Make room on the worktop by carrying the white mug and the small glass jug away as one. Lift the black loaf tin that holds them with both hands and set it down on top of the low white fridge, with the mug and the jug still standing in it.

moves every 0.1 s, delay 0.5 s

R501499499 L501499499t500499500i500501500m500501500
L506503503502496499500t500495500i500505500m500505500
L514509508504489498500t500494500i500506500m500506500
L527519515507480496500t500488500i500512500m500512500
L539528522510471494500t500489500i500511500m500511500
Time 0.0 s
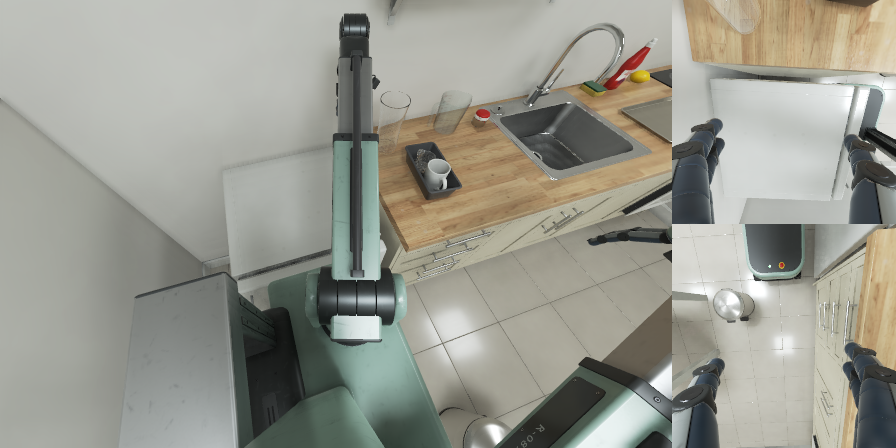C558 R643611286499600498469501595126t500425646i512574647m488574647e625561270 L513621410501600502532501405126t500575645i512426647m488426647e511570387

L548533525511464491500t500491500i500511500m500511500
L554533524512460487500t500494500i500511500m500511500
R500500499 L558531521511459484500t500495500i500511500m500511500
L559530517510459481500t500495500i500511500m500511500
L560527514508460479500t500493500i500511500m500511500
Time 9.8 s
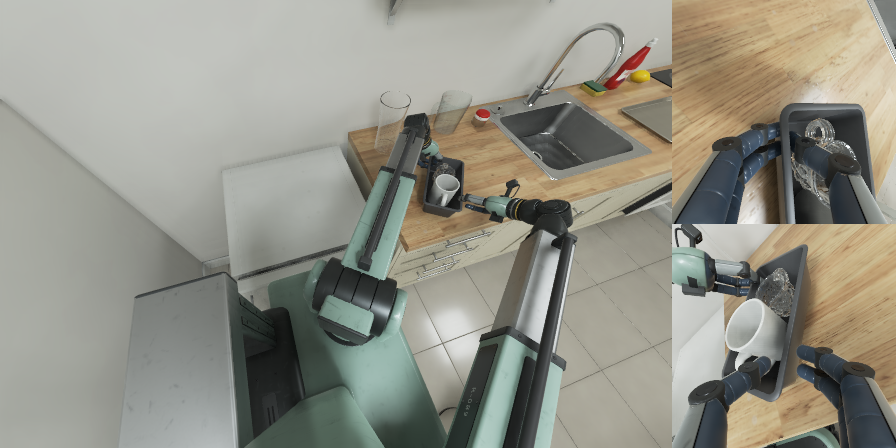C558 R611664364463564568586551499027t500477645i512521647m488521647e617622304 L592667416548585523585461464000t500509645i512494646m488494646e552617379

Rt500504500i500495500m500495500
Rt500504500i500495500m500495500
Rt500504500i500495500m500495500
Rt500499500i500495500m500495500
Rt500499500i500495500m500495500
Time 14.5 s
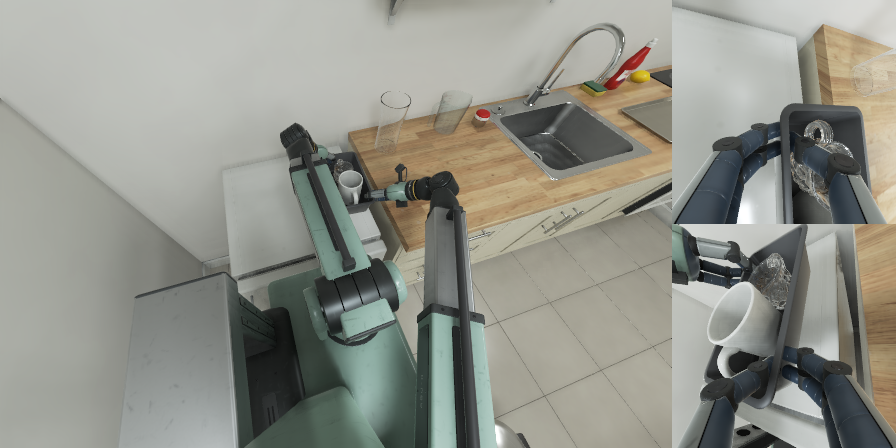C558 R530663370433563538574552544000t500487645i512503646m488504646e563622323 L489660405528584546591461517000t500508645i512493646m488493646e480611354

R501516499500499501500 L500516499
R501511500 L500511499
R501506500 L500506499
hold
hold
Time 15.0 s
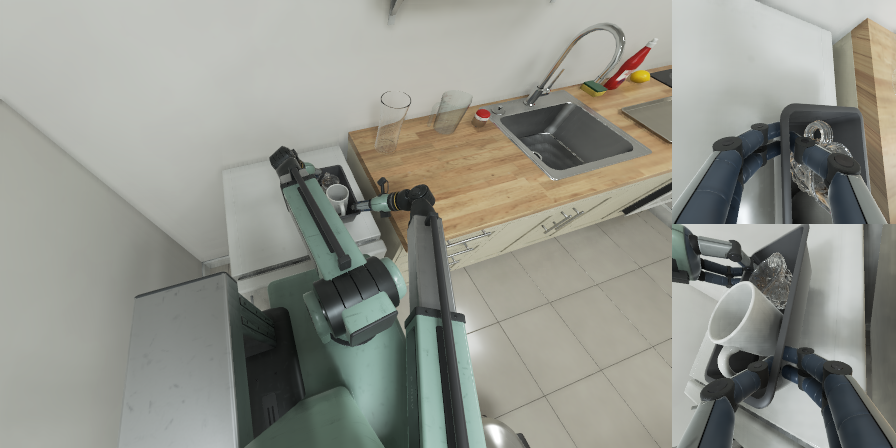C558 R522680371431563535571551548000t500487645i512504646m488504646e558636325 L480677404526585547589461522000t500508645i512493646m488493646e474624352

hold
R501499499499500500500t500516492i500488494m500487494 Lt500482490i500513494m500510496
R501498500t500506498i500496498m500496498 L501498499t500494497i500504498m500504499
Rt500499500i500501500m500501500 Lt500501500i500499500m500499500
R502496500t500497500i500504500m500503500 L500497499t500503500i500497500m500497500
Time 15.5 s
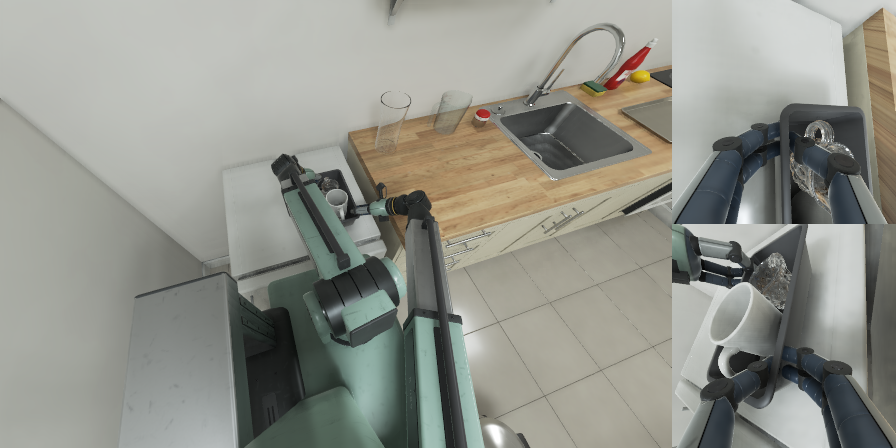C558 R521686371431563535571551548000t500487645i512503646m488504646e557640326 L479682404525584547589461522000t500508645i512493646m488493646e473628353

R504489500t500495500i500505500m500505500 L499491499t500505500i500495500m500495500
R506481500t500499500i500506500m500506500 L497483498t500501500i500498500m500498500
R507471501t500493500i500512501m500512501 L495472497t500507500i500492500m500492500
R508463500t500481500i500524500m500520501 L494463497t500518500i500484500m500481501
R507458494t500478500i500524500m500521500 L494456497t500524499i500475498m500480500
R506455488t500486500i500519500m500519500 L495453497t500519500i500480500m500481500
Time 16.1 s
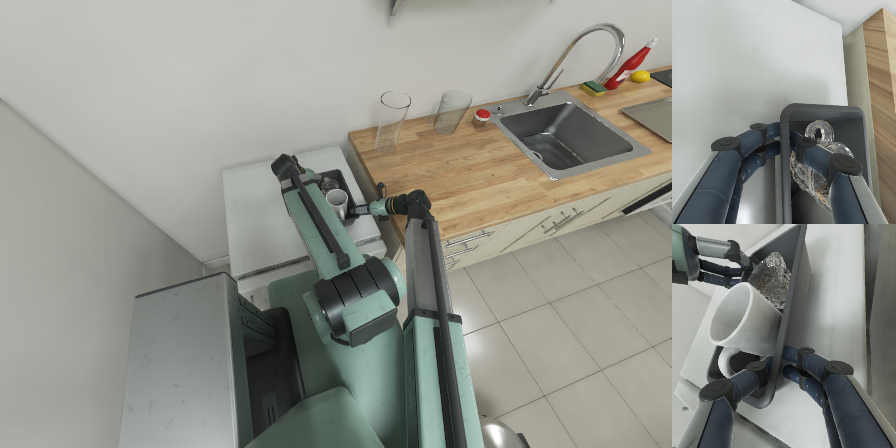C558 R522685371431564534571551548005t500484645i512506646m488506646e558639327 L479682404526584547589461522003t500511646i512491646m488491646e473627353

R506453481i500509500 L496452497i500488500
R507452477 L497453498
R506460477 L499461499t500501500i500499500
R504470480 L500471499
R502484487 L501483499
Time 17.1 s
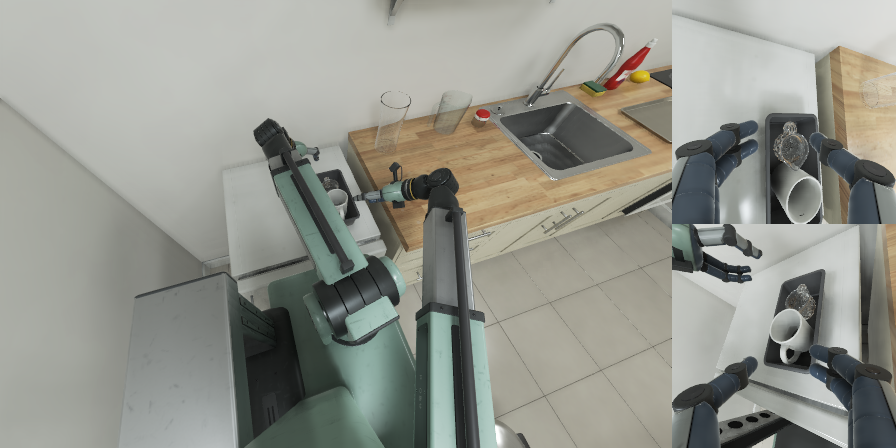C558 R526654363431564534571551548056t500462646i512536647m488536647e561614317 L475651403525585547589461522056t500537646i512464647m488464647e470604352

hold
hold
L502499500
hold
hold
L501499499
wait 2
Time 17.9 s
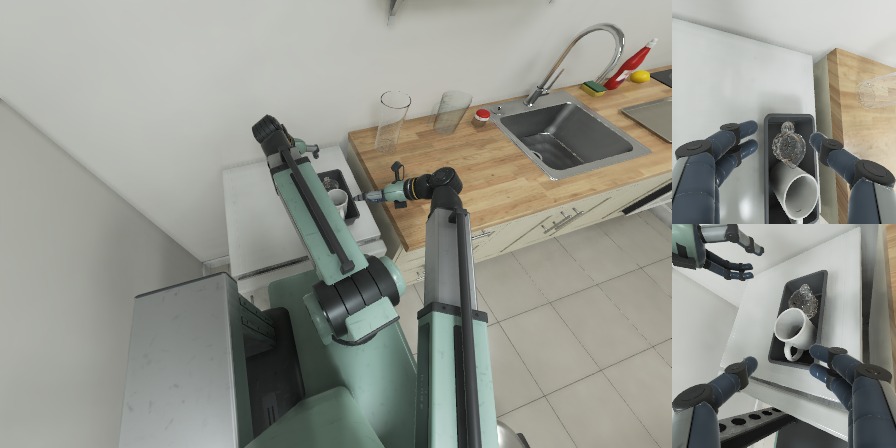C558 R526653361431564534571552548056t500462646i512536647m488536647e561612316 L475650403526584547589461522056t500537646i512464647m488464647e470603352

hold
hold
hold
hold
hold
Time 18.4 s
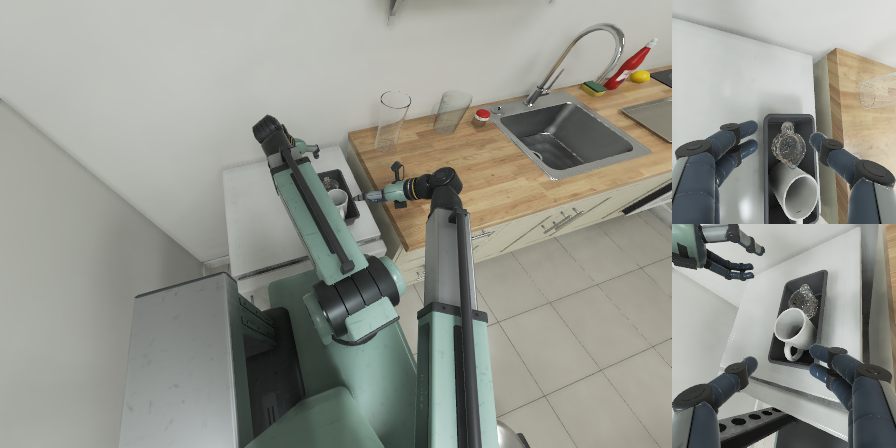C558 R526653361431564534571552548056t500462646i512536647m488536647e561612316 L475650403526584547589461522056t500537646i512464647m488464647e470603352

hold
hold
hold
hold
hold
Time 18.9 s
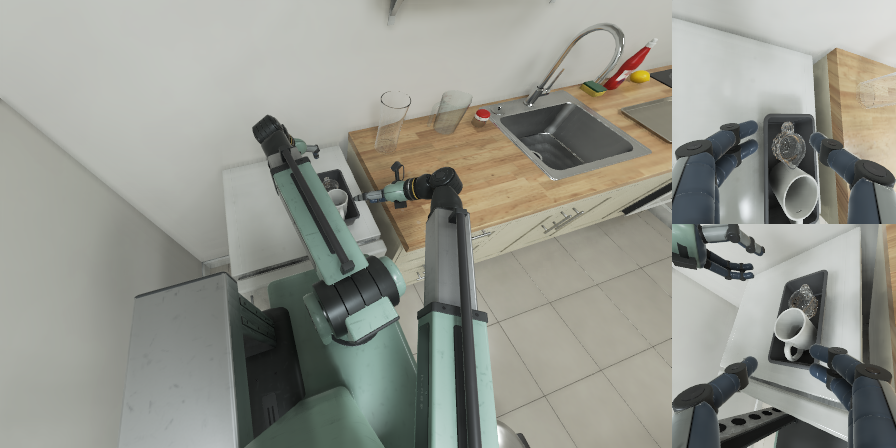C558 R526653361431564534571552548056t500462646i512536647m488536647e561612316 L475650403526584547589461522056t500537646i512464647m488464647e470603352

done
